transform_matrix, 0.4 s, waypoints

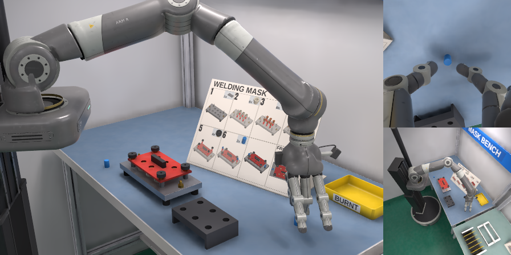R 705 -78 59, 0 0 -100, 6 -100 0, 33, tips 0 -29 176, 30 125 157, 0 27 178, -30 124 157. Base. Camera 397 -1122 685, 4 93 -36, 100 -5 -3
matrix: 0.998 0.056 0.001 0.705 0.056 -0.998 0.002 -0.078 0.001 -0.001 -1.000 0.059; gripper: 0.033; thumb: 0.000 -0.029 0.176; index: 0.030 0.125 0.157; middle: 0.000 0.027 0.178; ring: -0.030 0.124 0.157
base: 0.000 0.000 0.000

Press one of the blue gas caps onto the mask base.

matrix: 0.998 0.056 0.001 0.706 0.056 -0.998 0.001 -0.080 0.001 -0.001 -1.000 0.031; gripper: 0.022; thumb: 0.000 -0.023 0.176; index: 0.030 0.125 0.156; middle: 0.000 0.021 0.178
